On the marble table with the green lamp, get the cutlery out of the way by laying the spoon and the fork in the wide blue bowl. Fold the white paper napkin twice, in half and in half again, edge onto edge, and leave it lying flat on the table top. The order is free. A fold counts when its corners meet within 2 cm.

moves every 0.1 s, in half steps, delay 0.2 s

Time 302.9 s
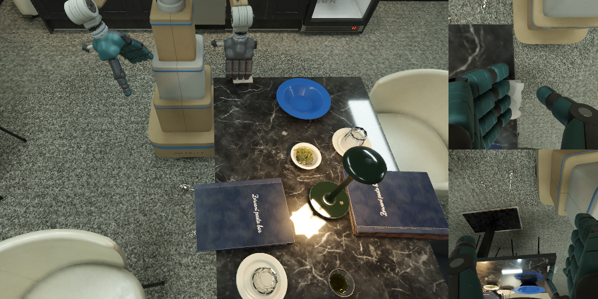C559 R413689451537593496512499599156t500404681i543593684m514593684r486593684l457593684e391630535 L518715484500600501497499600044t500536680i543467684m514467684r486467684l457467684e507626561

L498512511468500500500i500502500m500502500r500502500l500502500
L500512510468500500500i500501500r500501500l500501500
L500512510468500500500t500497499i500502499m500502499r500502499l500502499
L498512508467500501500t500498500i500502500m500502500r500502500l500502500
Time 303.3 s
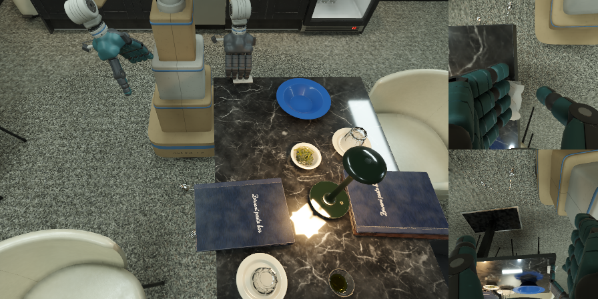C559 R413688451537593496512499599156t500404681i543593684m514593684r486593684l457593684e391630535 L518717485501597476498524597043t500536680i543467684m514467684r486467684l457467684e503621574

L498510508468500500500t500498500i500502500m500502500r500502500l500502500
L498508508470498499500i500502500m500502500r500502500l500502500
L499506506476498500500t500498500
L499502503478500500500t500495499i500502499m500502499r500502499l500502499
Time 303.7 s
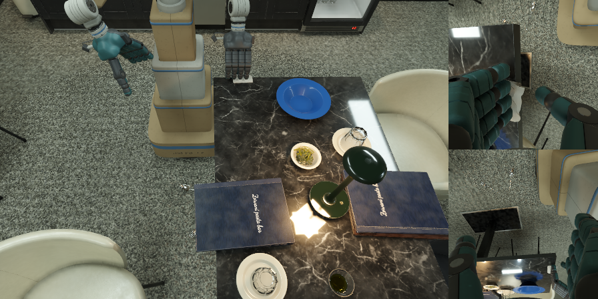C559 R413688451537593496512499599156t500404681i543593684m514593684r486593684l457593684e390630535 L518719485501589454498546589039t500534680i543469684m514469684r486469684l457469684e500616583

L500502500481500501500t500496500i500504500m500504500r500504500l500504500
L500500500481500501500t500498500i500501500m500501500r500501500l500501500
L499498498480500499500i500501500m500501500r500501500l500501500
L500500500482500498500t500496500i500505500m500505500r500505500l500505500
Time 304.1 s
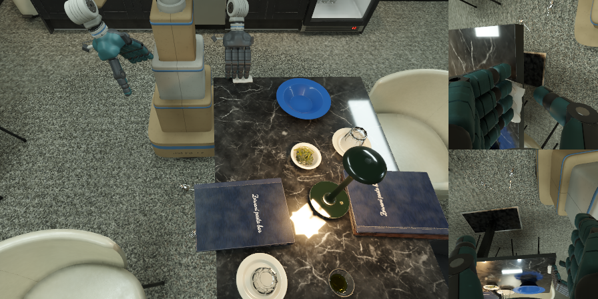C559 R413689451537593496512499599156t500404681i543593684m514593684r486593684l457593684e390630535 L518720485501580440497560580033t500531680i543471683m514471683r486471683l457471683e500614586

L499498498484500499500
L499498498486502500500t500496500i500505500m500505500r500505500l500505500
L500498500488500501500t500499500i500501500m500501500r500501500l500501500
L500496500496500501500i500501500m500501500r500501500l500501500
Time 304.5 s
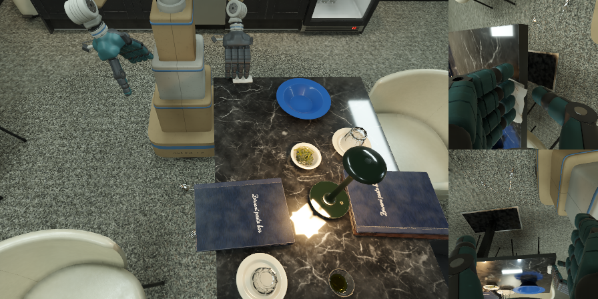C559 R413688451537593496512499599156t500404681i543593684m514593684r486593684l457593684e390630535 L518720484502572430498570572027t500528680i543475683m514475683r486475683l457475683e500614587

L499494498504500499500t500496500i500504500m500504500r500504500l500504500
L499494498510500500500
L499494498513500501500i500505500m500505500r500505500l500505500
L499494498516500501500t500499500i500499500m500499500r500499500l500499500
